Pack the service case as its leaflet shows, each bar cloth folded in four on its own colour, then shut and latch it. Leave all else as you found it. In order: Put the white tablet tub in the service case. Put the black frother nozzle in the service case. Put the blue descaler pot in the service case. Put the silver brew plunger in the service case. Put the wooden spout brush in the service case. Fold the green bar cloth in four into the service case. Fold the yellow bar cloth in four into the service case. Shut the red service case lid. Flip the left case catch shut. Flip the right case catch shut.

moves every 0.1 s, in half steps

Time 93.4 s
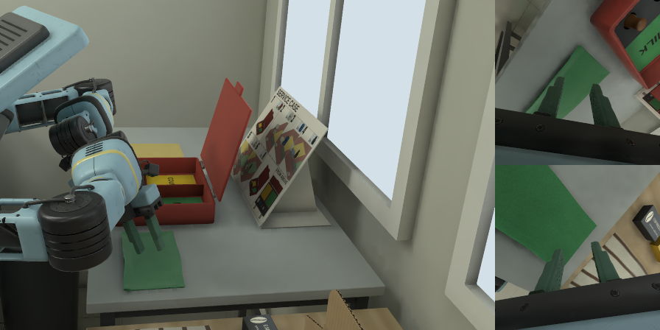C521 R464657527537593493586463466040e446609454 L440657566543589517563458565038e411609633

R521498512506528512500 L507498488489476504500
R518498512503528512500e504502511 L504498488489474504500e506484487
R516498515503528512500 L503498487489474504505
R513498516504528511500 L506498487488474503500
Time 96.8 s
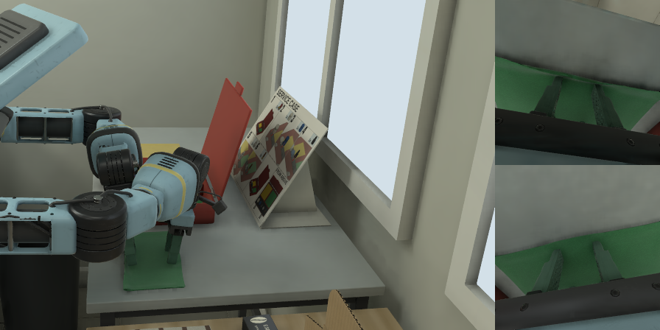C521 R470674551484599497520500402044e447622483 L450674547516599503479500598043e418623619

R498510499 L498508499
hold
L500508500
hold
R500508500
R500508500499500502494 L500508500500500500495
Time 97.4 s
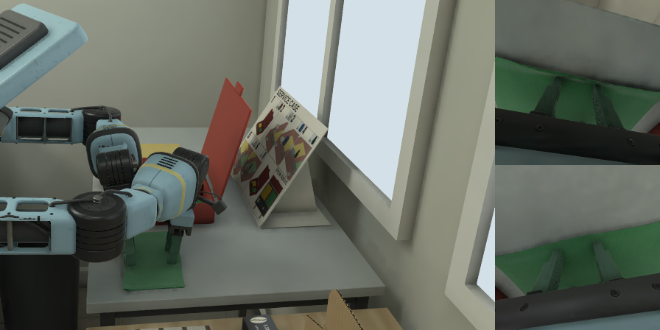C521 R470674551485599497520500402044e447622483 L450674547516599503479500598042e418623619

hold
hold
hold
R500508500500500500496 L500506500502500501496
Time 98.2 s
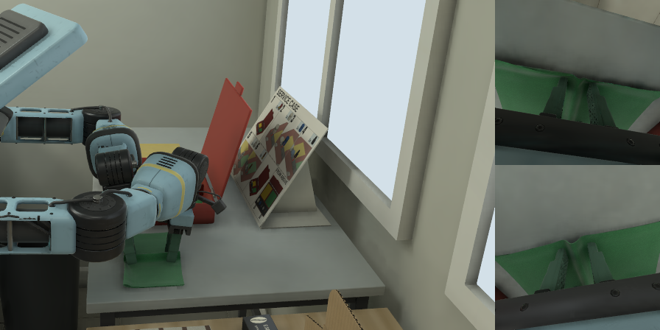C521 R470674551485599497520500402025e446622483 L450674547516599503479500598026e418623618

hold
R500508500502500501495 L500508500500500500495
hold
R500508497499500502496 L500506500502500501495
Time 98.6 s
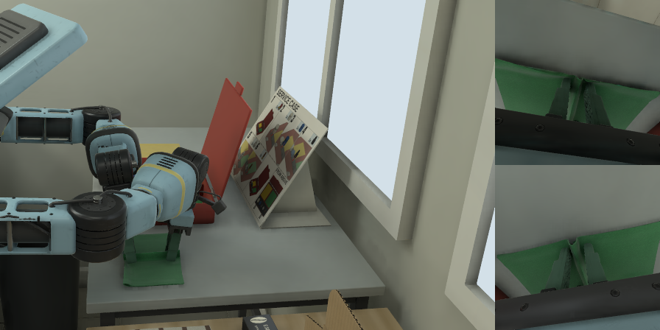C521 R470674551485599497520501402017e447622483 L450674547516599503479500598016e418623619

hold
R500510500500500500495 L500508500500500500496
hold
R500508500499500502497 L500508500499500502496
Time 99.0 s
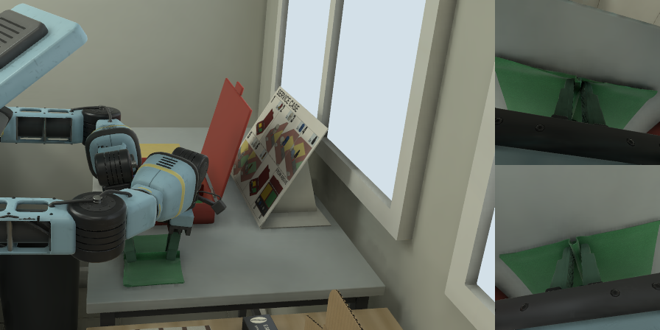C521 R470674551485599497520500402012e447622483 L450674547517599504479500598013e418623618

R500508500499500502500
R501508498500500500496 L500508500502500501497
hold
L500508500500500500497
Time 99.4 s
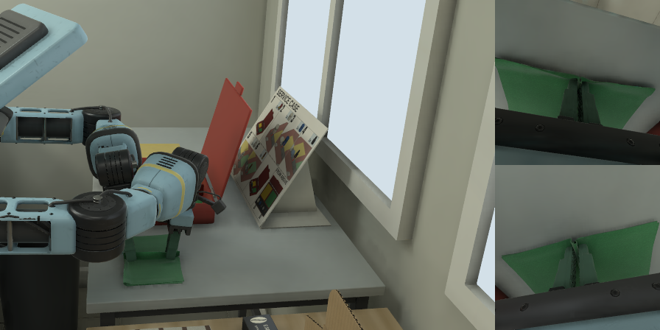C521 R470674551485599497520500402007e447622483 L450674547516599504479500598003e418623618

hold
R501510498499500502497
hold
R501508498
hold
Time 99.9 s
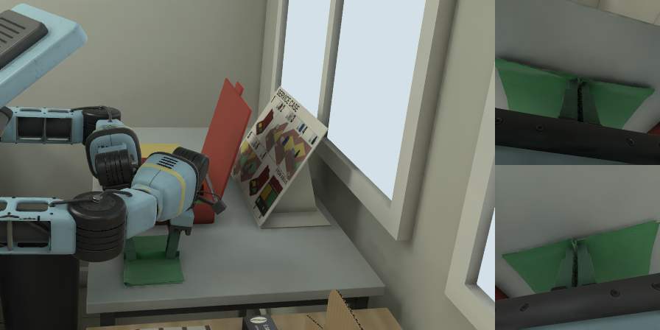C521 R470674551484599497520500402004e446622483 L450674547517599503479500598003e418623618

R501508498500500500497
hold
hold
R500502497 L500500500
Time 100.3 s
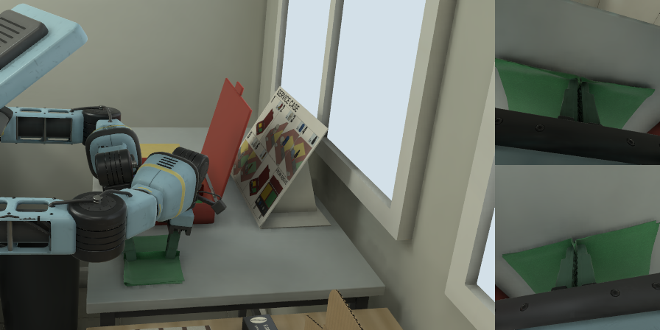C521 R470674551484599497520501402003e446622483 L450674547516599503479500598003e418623618

R500496497 L500492500
R500484497497498500500 L500480500500498503500
R497472498 L502470501
R499462502500498500500 L502464501500498500500
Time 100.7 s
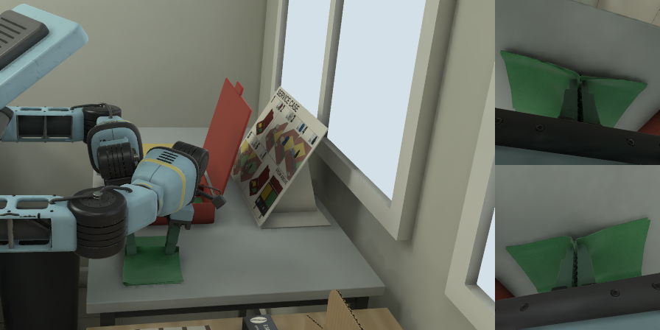C521 R470670551484599496521499402003e447621483 L450670547515599504478500598003e418621618

R502460501 L500462500500498500500
R502460501 L498460499
R500460500 L498460499
R498460499 L500458500
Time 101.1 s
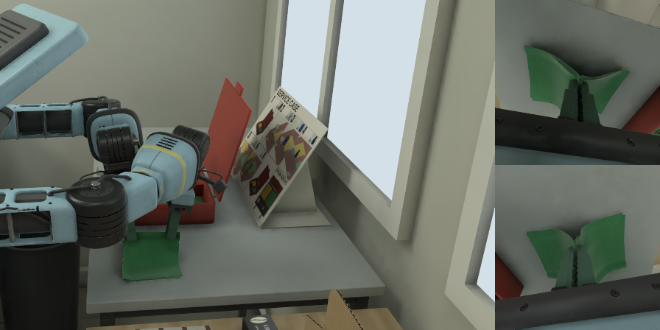C521 R470661551484599496522500402003e446616483 L450661547515599504477500597003e419617618

R500462500 L503460500
R500460500 L503460500
R500460500500502500500e498468503 L502460501500502500500e498474499
R501456498500506500500e494458501 L502460504500508500500e498474503
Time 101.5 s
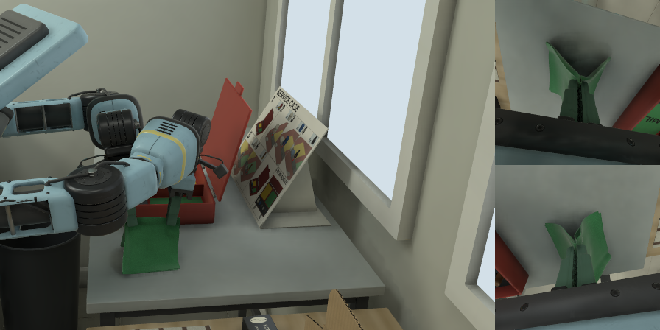C521 R470653551484599496521500402003e446611484 L450653547515599504478500598003e419612617

R502456497500512500500 L503458505500512500500e496478505
R505462497500514500500 L503462505500514500500e496482505
R508470496500516500500 L505468507500514500500e495478506
R509476495502518501500e500490497 L507476508503518500500e493472505
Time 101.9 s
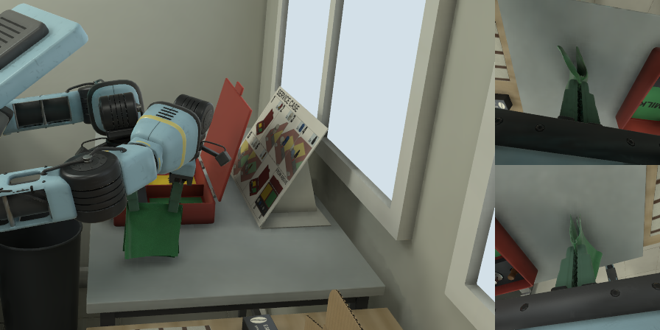C521 R471644550484599498509500400003e445604484 L451644548515599502489499599003e418607618

R509482492503520500500e500490487 L507482508503522500500e493468505
R510486490503522500500e501494483 L509486507503522500500e493476505
R512486492504524501500 L513488510503522500500
R512488494504524501500 L513488510504524501500
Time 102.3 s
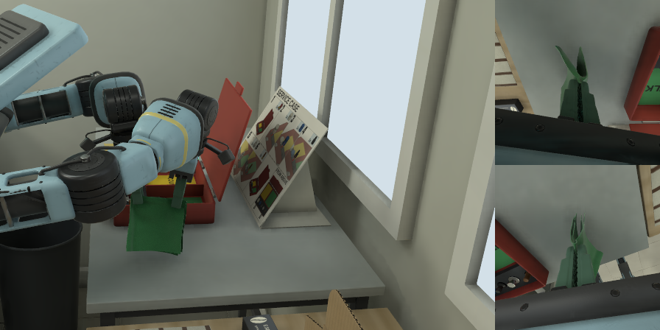C521 R474641548484599504492503400003e445603481 L453641550516599502506497600003e416602619

R512490494504524501500 L513488510504524501500
R511488493504522498500 L513488510504522498500
R511486493504522498500 L513486510504522498500
R509488492504524498500 L511486509504524498500
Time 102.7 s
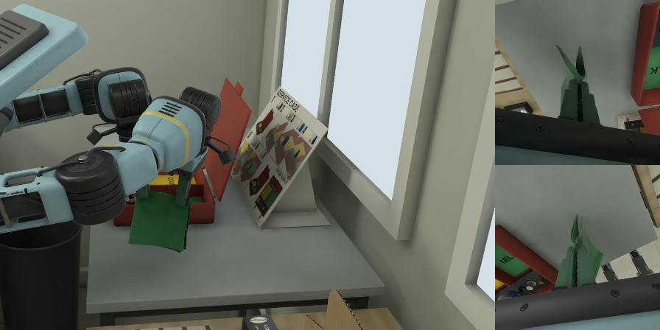C521 R476638547486599509476506403003e446602478 L456638553517599502524494597003e416601619

R508490493503524500500 L512488507504524498500
R508488493503522500500 L514490508503522500500
R509488495504522498500 L514490508503522500500
R508490493504524498500 L514490508504524498500
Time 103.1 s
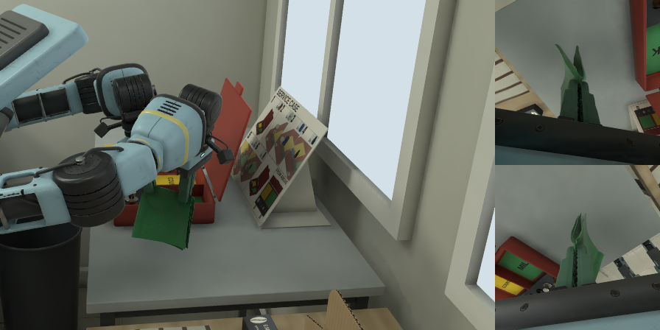C521 R478636546489598514459508409003e446601474 L459636554518598502540491591003e416601620

R507490495504524498500 L514488508504524498500
R508488493504522498500 L514488508504522498500
R508490493504522498500 L514490508504522498500
R507490495504524498500 L515490507504524498500
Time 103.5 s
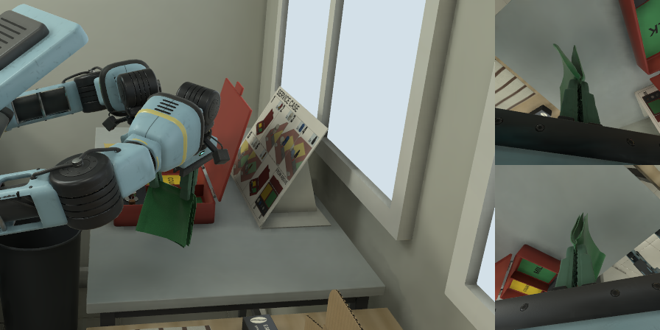C521 R479634544493598519444512418003e446600470 L462633556520598501555488583003e416600620

R508490493501524498500 L515490507504524498500
R507490495501522498500 L515490507502522497500e496492505
R505492497502522497500 L515492507502522497500e495492506
R507492495502524497500 L515492510504522498500
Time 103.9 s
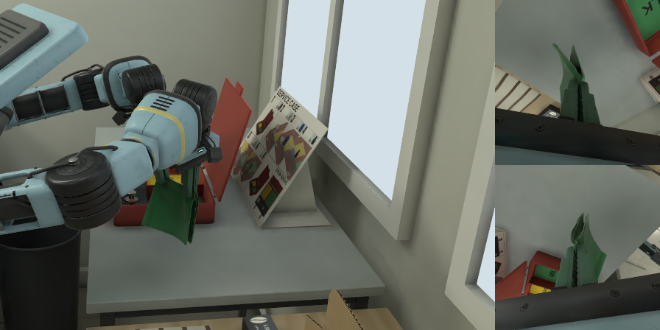C521 R480632543498598521431514429003e445599467 L465631558522598500568485572003e415599620

R505492494504524498500 L515492510504524498500
R507492495502522497500 L517490508502524497500
R507494495502522497500 L517494508502522497500
R504494495502524497500 L518496506502522497500
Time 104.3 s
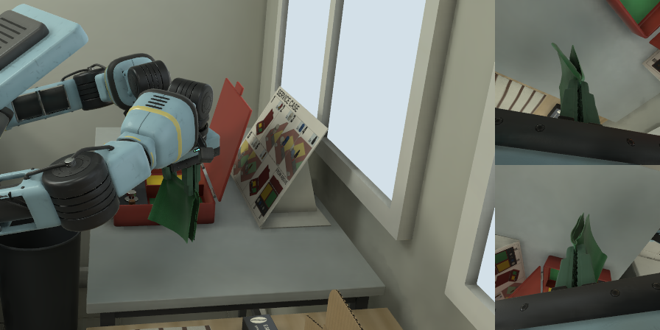C521 R482630542504597523420517442003e445598464 L469630559523597498579482559003e415599621

R504494495502524497500 L518496506502522497500
R505494497502522497500 L518496506502524497500
R505496497502522497500 L518496506502524497500
R502498497500524497500 L518496506502522497500
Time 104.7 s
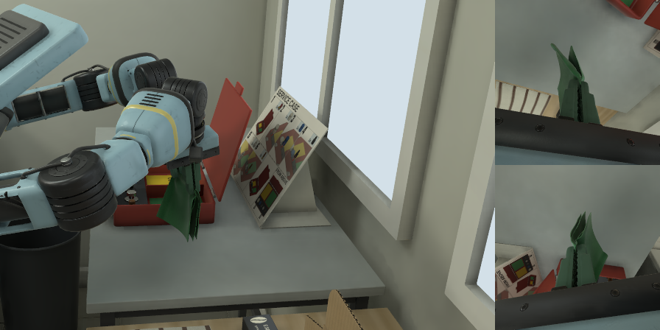C521 R483629542510597524412520457003e445597462 L473629561525597495588480544003e415599621

R504498495500524497500 L519496505501522496500
R502496497501522496500 L519496505501522496500
R502496497501522496500 L518498506502522497500
R502498497501520496500 L515498504502520497500
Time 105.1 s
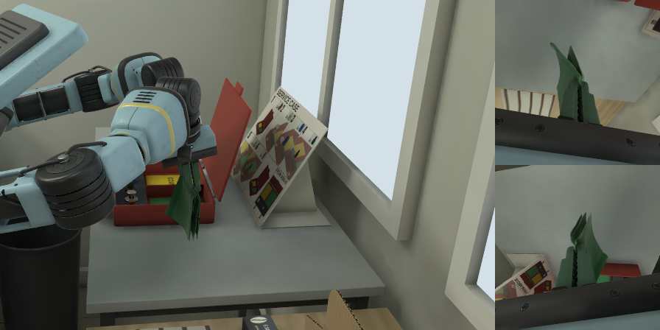C521 R483628541517596522407523473003e444596461 L477628562526596492593477528003e415600621

R504500498501518498500 L513500503501518498500
R504500498501512498500 L510500503501512498500
R501500498500508500500 L508500503501508498500
hold
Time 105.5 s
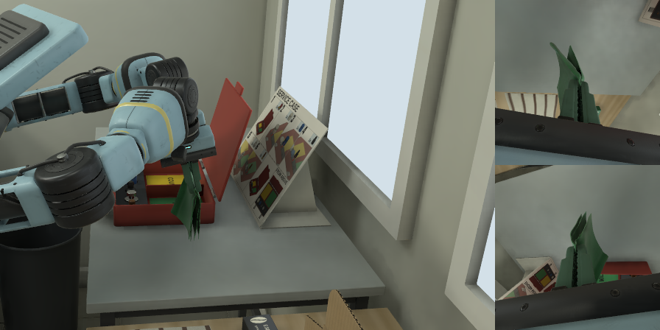C521 R484628541519596521405523481003e444595460 L480628562527596490595475520003e416601621

R500500500498502499500
hold
hold
hold
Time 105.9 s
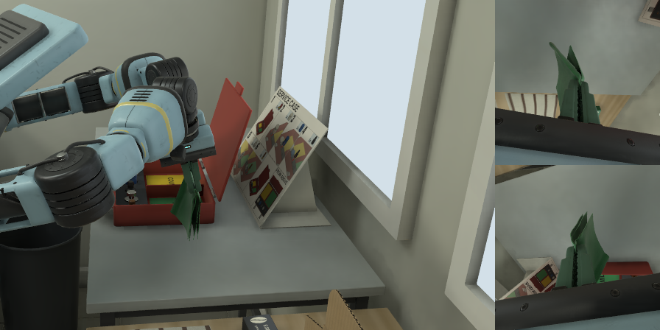C521 R484628541520596521405524481003e444595461 L480628562527596490595475520003e416601621

hold
hold
hold
hold
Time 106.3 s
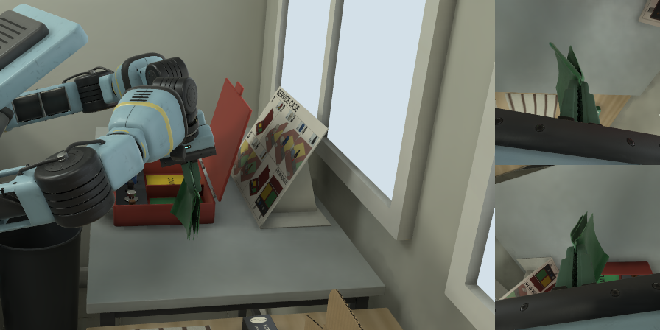C521 R484628541520596521405524481003e444595461 L479628562527596490595475520003e416601621

hold
hold
hold
hold
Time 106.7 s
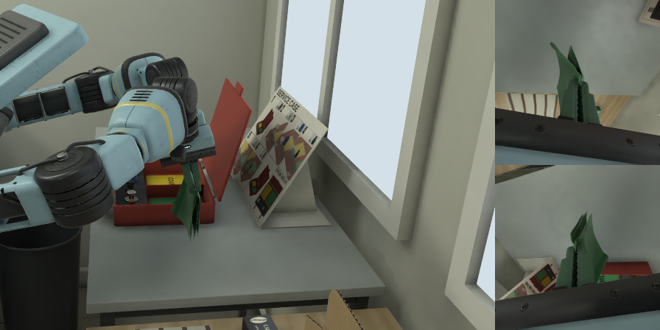C521 R484628541520596521405524481003e444595461 L479628562527596490595475520003e416601621

hold
hold
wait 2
B500503500
B500508500
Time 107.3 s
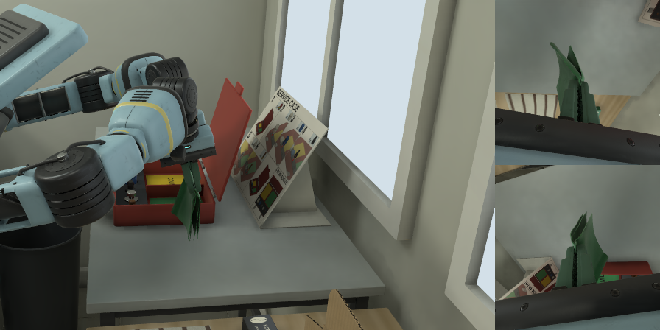C521 R484628541520596521405524481003e444595461 L479628562527596490595475520003e415601621

B500513500
B500517500
B500521500
B500524500
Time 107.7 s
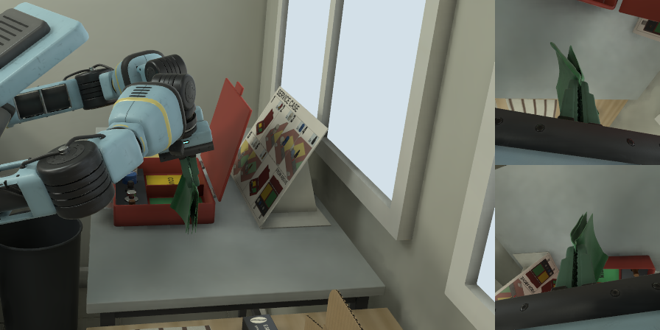C521 R482628549520596521405524481003e442595468 L478628570527596490595475520003e414601628

B500527500
B500531500
B500534500
B500535500
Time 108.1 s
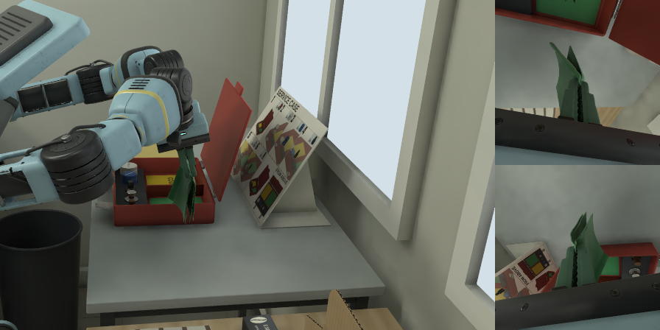C521 R479628563520596521405524481003e440595481 L475628584527596490595475520003e411601641

B500536500
B500537500
B500537499
B500537499
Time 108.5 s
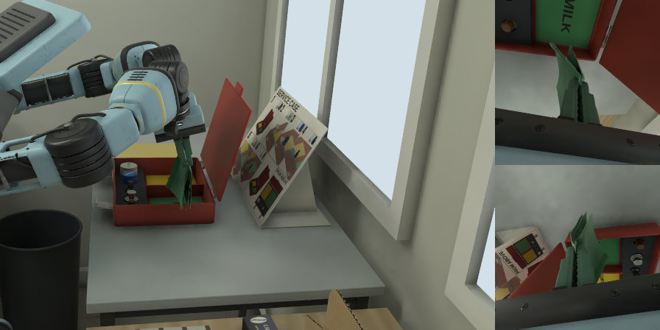C521 R476628579520596521405524481003e436595496 L472628600527596490595475520003e408601656

B500536500
B500534500
B500532500
B500530500
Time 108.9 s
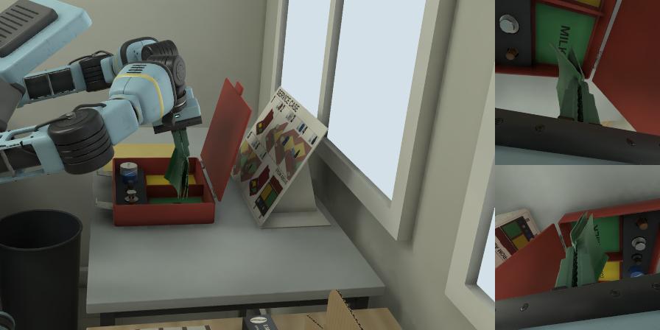C521 R473628593520596521405524481003e433595511 L469628614527596490595475520003e405601671

B500527500
B500523500
B500519500
R501500496 B500514500
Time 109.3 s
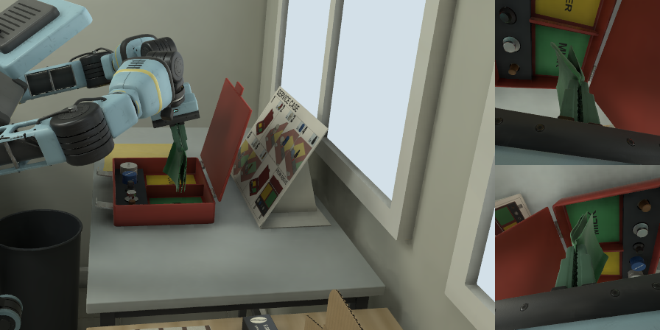C521 R471628602520596521405524481003e431595522 L467628623527596490595475520003e403601681

B500510500
B500506500
hold
hold
